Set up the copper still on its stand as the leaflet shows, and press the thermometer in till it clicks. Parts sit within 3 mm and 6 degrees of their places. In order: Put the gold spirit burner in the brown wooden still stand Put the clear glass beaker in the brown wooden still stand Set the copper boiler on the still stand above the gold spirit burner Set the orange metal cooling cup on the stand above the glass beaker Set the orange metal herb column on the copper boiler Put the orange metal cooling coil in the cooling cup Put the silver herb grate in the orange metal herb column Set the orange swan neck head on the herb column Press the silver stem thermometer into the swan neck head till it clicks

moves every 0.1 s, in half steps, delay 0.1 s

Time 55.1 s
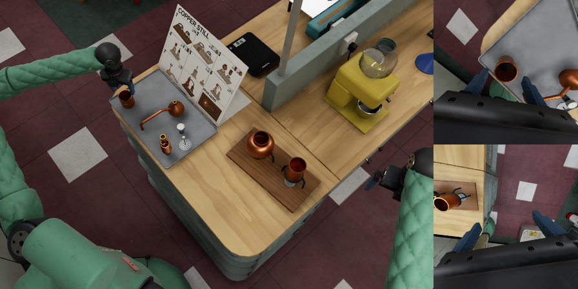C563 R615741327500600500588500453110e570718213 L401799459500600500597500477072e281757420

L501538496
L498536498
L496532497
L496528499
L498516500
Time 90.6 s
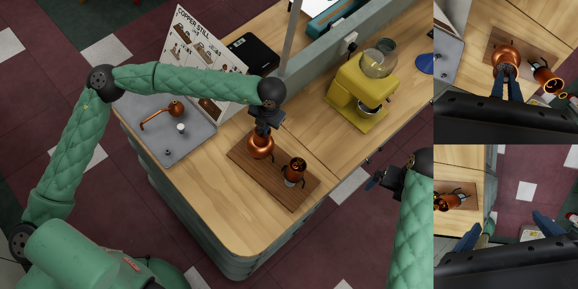C563 R615741327500600500588500453110e570718213 L535767396500600500583500444011e409722412

hold
hold
hold
L496500497500500500515
L496500499500500500512
hold
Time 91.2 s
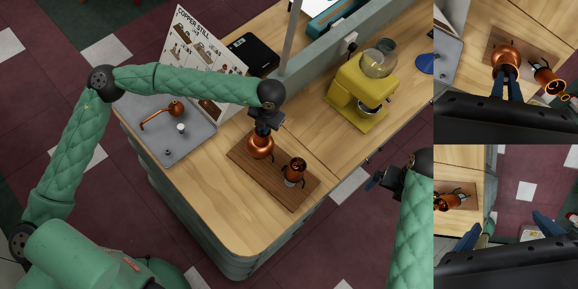C563 R615741327500600500588500453110e570718213 L535769396500600500583500444014e409723413

hold
hold
L496496497
Le515504495
hold
hold
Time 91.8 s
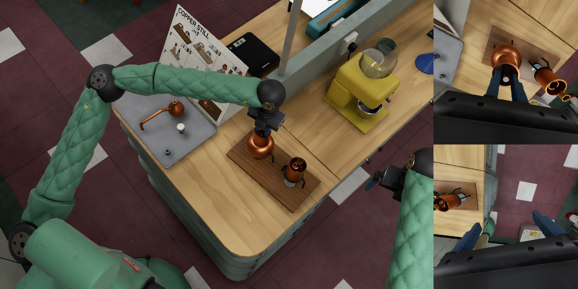C563 R615741327500600500588500453110e570718213 L535769396500600500583501444023e409723413

L498482500
L498460500
L491436502500498500500
L482424509500494500500
L464436520500488500500e487480494
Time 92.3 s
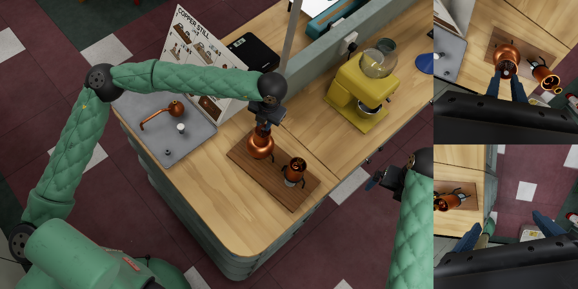C563 R615741327500600500588500453110e570718213 L535759396500600500583500445023e409720411

L445458532500480500500e466484506
L429488542500474500500e449496521
L418514548500470500500e435506533
L416528549500468500500e433512534
L417530550500466500504e433514530
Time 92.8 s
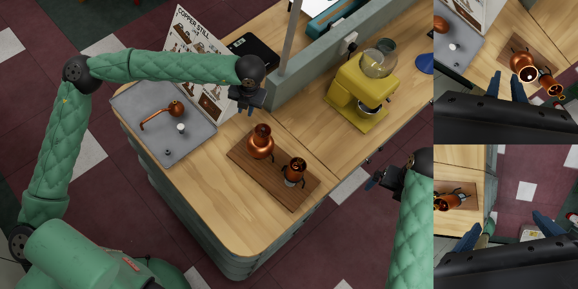C563 R615741327500600500588500453110e570718213 L518755407500600500594500465023e393715415

L416530547500466500500e432514528
L414528545500468500500e430514526
L418532548500468500500e434516524
L417538552500468500500e432522524
L416540549498468500500e435522520
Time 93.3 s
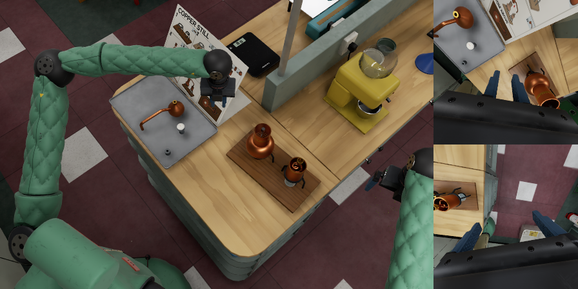C563 R615741327500600500588500453110e570718213 L496765421500600500600500496027e370717423

L412540549498466500500e432522518
L411536551500466500500e430522515
L413532553500468500505e435522512
L414534555500468500500e437524511
L419534554500468502500e441526509
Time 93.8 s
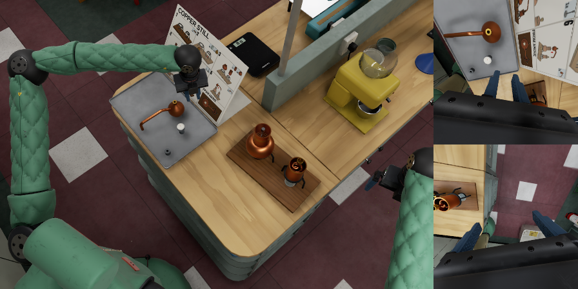C563 R615741327500600500588500453110e570718213 L472776435500600500596500527031e347721426

L420534548500470502500e444526508
L423536541500472500500e446524504
L444544528500478500500
L466554518500486500500
L484550507
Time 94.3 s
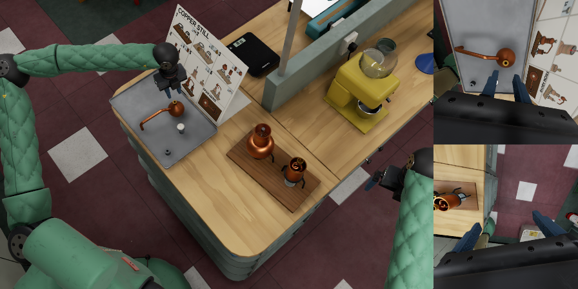C563 R615741327500600500588500453110e570718213 L454788447500600499586500550032e329727427

L494538501
L496522499
L496508499
hold
hold
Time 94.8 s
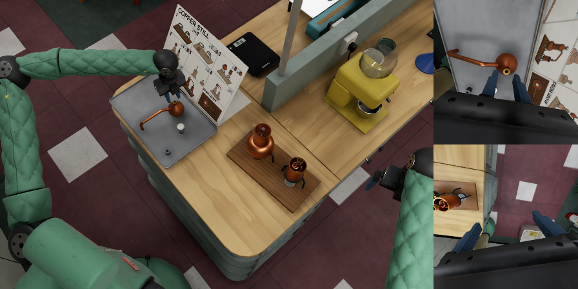C563 R615741327500600500588500453110e570718213 L453796447500600499586500551032e327732429

hold
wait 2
L500510500
L500522500e517508507
L500526500
L500524500
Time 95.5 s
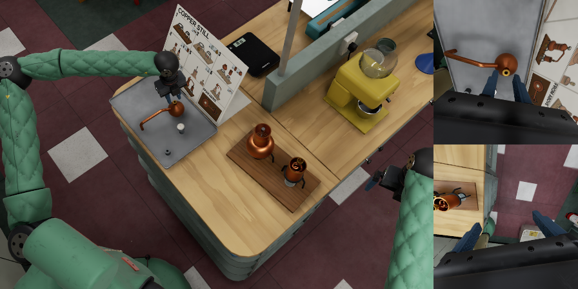C563 R615741327500600500588500453110e570718213 L453798447500600499586501551032e328733430

L498524500
L496522499
L496512499
hold
hold
